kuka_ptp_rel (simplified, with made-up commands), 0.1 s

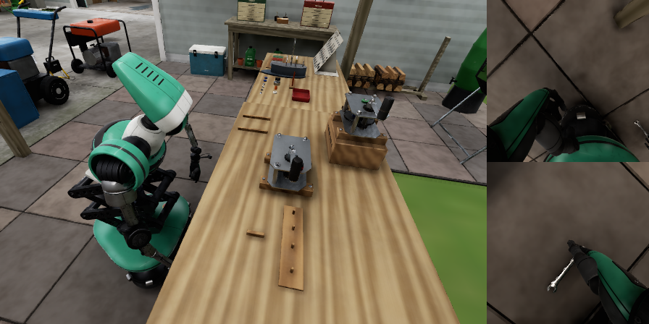R joints 35 15 -47 34 51 -20 86, 353 -164 77, 3 74 -67, 13 -67 -73, 26, tips 55 104 74, 26 140 101, 4 150 106, -17 145 97, -40 123 85. L joints -20 68 -21 85 124 -27 40, 178 375 272, 0 -88 -47, 0 -47 88, 21, tips 17 -22 107, 17 -72 108, 6 -44 74, -10 -40 66, -22 -39 59. Torso joints 5. Base. Camera 678 -788 1447, -11 78 -62, 98 18 5

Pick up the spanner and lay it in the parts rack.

R: PTP_REL {A1 -0.03, A2 0.04, A3 0.01, A4 0.06, A5 0.14, A6 0.04, A7 -0.13}
R: GRIP(25.9)
R: SET_middle({middle_x -0.6, middle_y -0.2, middle_z -1.2})
L: PTP_REL {A1 -0.27, A2 0.15, A3 0.12, A4 0.24, A5 0.09, A6 0.22, A7 0.00}
L: GRIP(20.7)
SET_base({forward -1.9, left -0.4, turn_left 0.00})
